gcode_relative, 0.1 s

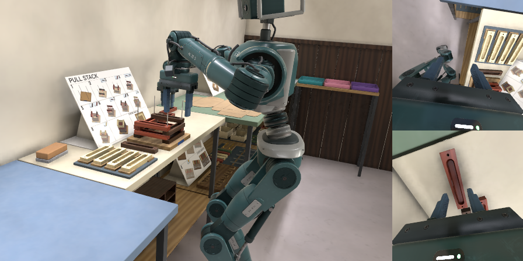R 486 -457 48, -1 1 -100, -95 30 1, 45. L 290 330 225, 0 0 -100, 93 -37 0, 66. Base. Camera 108 1356 493, 11 -95 -30, -99 -13 6

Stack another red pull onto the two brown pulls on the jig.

T1 G91 G1 X-0.6 Y-1.2 Z-0.6
